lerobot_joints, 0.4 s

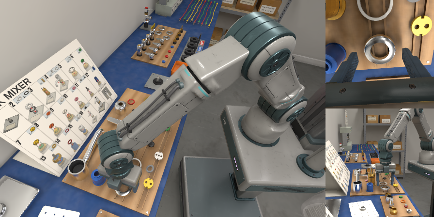R joints -26 42 -3 91 3 46 129, 575 230 42, 0 0 -100, -95 31 0, 74. Torso joints 531. Camera 499 431 641, -6 -66 -75, -100 -1 9
{"j1.pos": -26.2, "j2.pos": 42.4, "j3.pos": -3.3, "j4.pos": 91.2, "j5.pos": 3.3, "j6.pos": 46.4, "j7.pos": 129.4, "grip.pos": 67, "t1.pos": 530.8}

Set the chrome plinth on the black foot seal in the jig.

{"j1.pos": -26.2, "j2.pos": 43.9, "j3.pos": -3.3, "j4.pos": 91.5, "j5.pos": 3.5, "j6.pos": 44.6, "j7.pos": 129.3, "grip.pos": 67, "t1.pos": 530.8}
